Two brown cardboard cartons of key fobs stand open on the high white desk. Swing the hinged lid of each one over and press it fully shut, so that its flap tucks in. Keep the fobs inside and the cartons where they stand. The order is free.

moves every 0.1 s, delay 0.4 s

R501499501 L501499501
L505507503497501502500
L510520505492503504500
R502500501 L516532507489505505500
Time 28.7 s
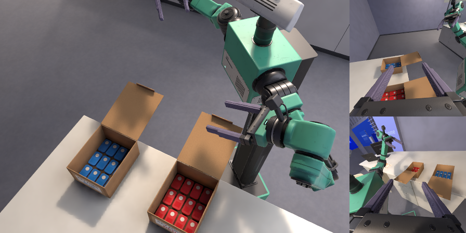C555 R493653462517541410406533496080e510690544 L520653359427541554559497581080e594693340

L523542508486506506500
L526547508485506507500
L526549508485507506500e510544525
L525549508485507506500e521537532
L525549508486507506500e528533539
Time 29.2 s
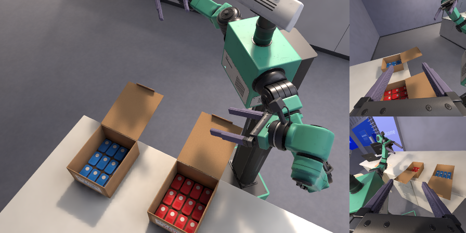C555 R493653462518541410406533496080e510690544 L527670363426544551563518575080e595707344

L524547508487507505500e531526543
L522544508487507505500e531518545
L518541508488507505500e528512546
L515539507489506505500e524508545
L513537507488506505500e520504544
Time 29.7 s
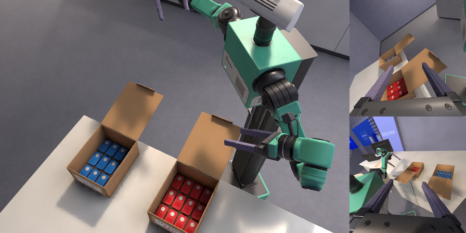C555 R493653462518541410406533496080e510690544 L539694366426547548567542561080e605729364

L510536508488507505500e516500543
L507531507490506505500e514496536
L504522505492504504500e512494526
L502513503494503502500e508495514
hold
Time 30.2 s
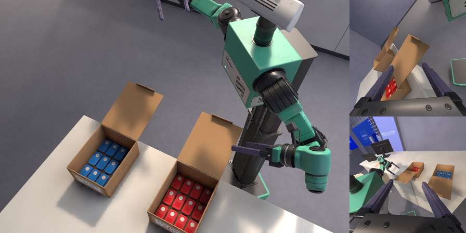C555 R493653462518541410406533496080e510690544 L546716371426550546567561542080e617733390

hold
hold
hold
hold
L502499500
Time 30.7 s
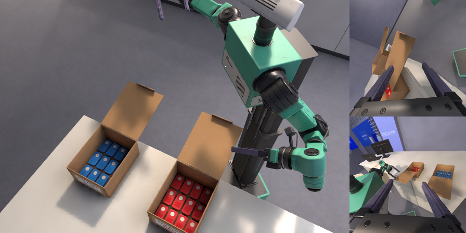C555 R493653462517541410406533496080e510690544 L547723372426551545566567533080e620732398

hold
hold
L500500501
L493501505e503497502
L484502509e502498501
L477504514e497503500
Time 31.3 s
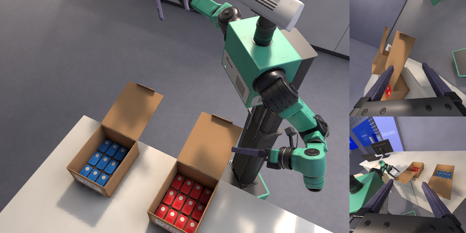C555 R493653462517541410406533496080e510690544 L547723372427551545567567533080e621732398

L472504516e495505498
L476497512503497499500e496503494
L483490506506493497500
L493483499508489495500
L501477493510487494491
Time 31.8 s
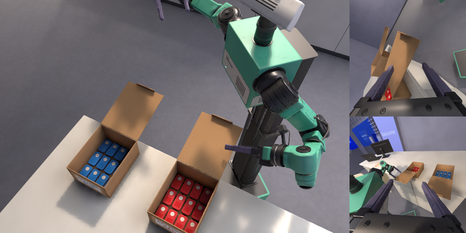C555 R493653462517541410406533496080e510690544 L537724378427551545567567533080e620732397

L504474489511487494500
L503473485511487495481
L500473481511487495500
L499474479511487495500
L497475478511486495500
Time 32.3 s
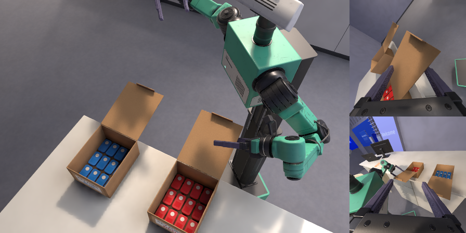C555 R493653462517541410406533496080e510690544 L533716377424552539565555553080e621730389

L495477477512486495500
L493479477512487496500
L490481477511487497500
L486484477511486496500e492487477
L484487476511486496500e489488477
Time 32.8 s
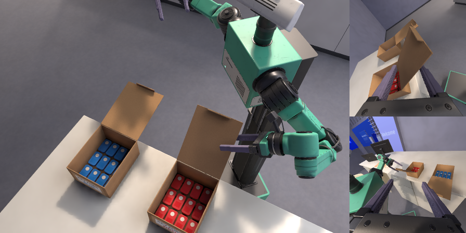C555 R493653462517541410406533496080e510690544 L532702366421553531553534578061e622721373

L482490474511486497500
L481493473512486497509
L481497473512486497500
L481501473511486498519e488494487
L481505474511486498500e488497489
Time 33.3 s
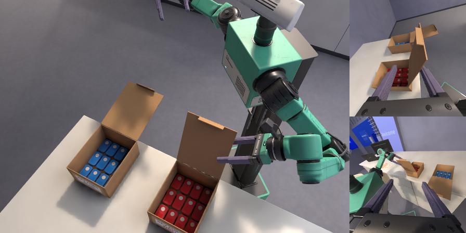C555 R493653462517541410406533496080e510690544 L525693353418553522533511594061e618712360

L482508476511486498500
L482512477511486498500
L483515478511486498500
L484518479512486499500
L484522479512485499500
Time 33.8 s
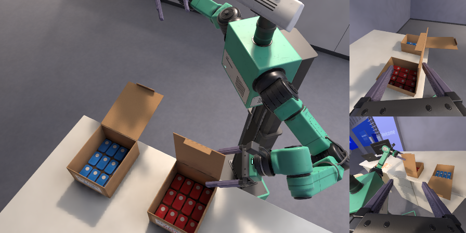C555 R493653462517541410406533496080e510690544 L513694336417554513505484599080e613707353

L486525481511486499500e494504498
L489527483511486499500
L494527485511487500500
L500526488509489500500
L508521489507491500500
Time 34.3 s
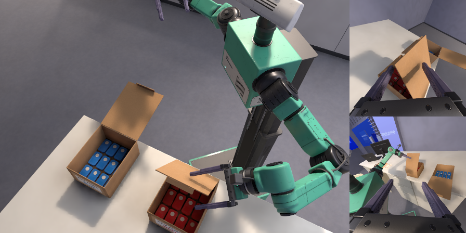C555 R493653462517541410406533496080e510690544 L504704325417555504481464591080e610706350

L514517489506493500500
L514516489506493500500
L512517491506493500500
L509520495504495500500
L507521499
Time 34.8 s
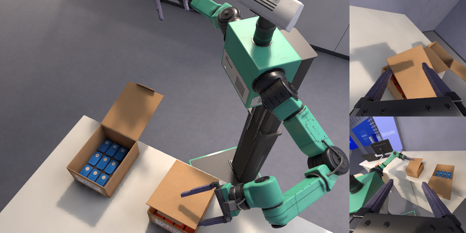C555 R493653462517541410406533496080e510690544 L503717317417555497463449578080e612709353

L505518501
L503512502
L502506502
hold
hold
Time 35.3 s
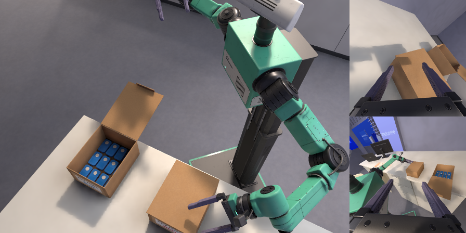C555 R493653462518541410406533496080e510690544 L508728314417555494457443570080e615713358

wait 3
L501498501
hold
L501499501
hold
hold
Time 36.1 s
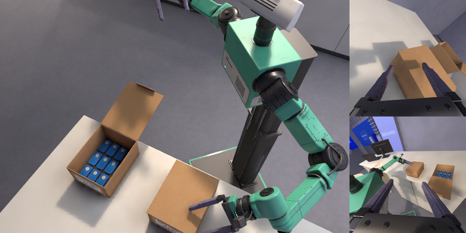C555 R493653462517541410406533496080e510690544 L508730314417555494457444570080e615714358

L501500501
L501501501
L501502500
L501503500
L501503501
L501503501
L501503501
L501504500
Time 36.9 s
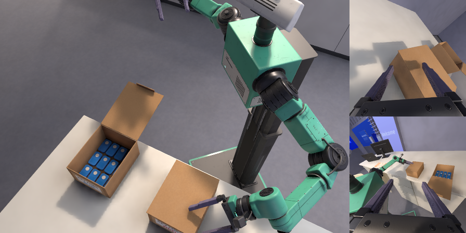C555 R493653462517541410406533496080e510690544 L508732314417555494457444571080e615714359

hold
hold
hold
L508490501498502498500
L513477502496504498500
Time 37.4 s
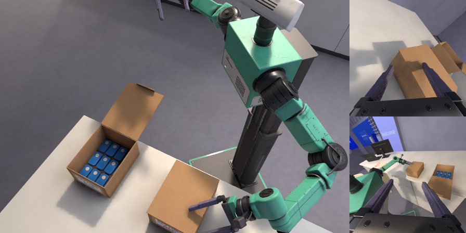C555 R493653462517541410406533496080e510690544 L508732314416554494458443570080e615715359

L511470508489510499500
L507470517483517500500
L500474526480521500500
L493479533480521501500
L487485541480521501500
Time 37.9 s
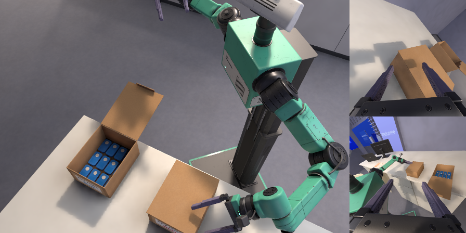C555 R493653462518541410406533496080e510690544 L512724316417555496463449578080e617713359

L483489547481521502500
L479493551481520503500
L476496554482520503500e493492489
L476499555483519503500
L476502555483518504500
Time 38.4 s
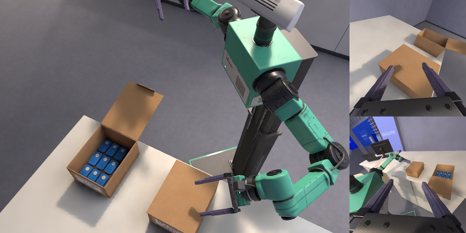C555 R493653462517541410406533496080e510690544 L508715332417555506495481598080e615713358

L477503555484518505500
L478505555484518505500
L479506555484518505500
L480508556485518506500
L481509556484518507500
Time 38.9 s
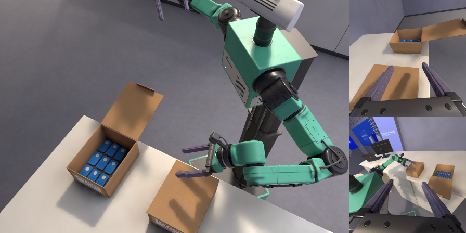C555 R493653462517541410406533496080e510690544 L493714362418555517530516594080e608707350

L483509556483519507500
L488509556483520507500e446443494
L493509552483520508500
L498507542487517507500
L502504528491512505500
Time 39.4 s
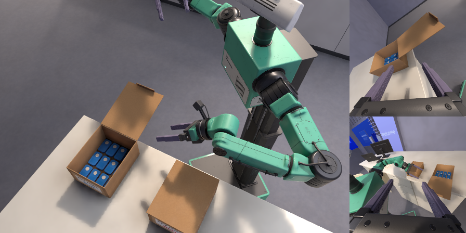C555 R493653462517541410406533496080e510690544 L481719392421554528556547568080e587684338

L503501513496506503500
L503500503499502501500
hold
hold
hold
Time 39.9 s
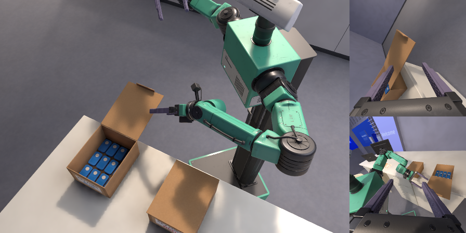C555 R492654463517541410406533496080e510690544 L478723414424554537565567535080e569669340

hold
hold
L501500499
hold
L501499499
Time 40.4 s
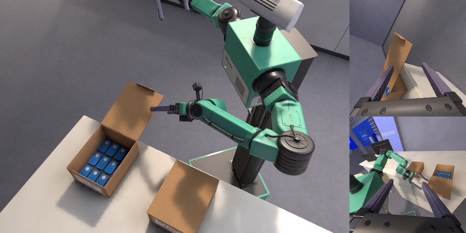C555 R493653462517541410406533496080e510690544 L478723414424554537565568534080e569668341

hold
hold
L492501505
L483502510
L475502515e465485515
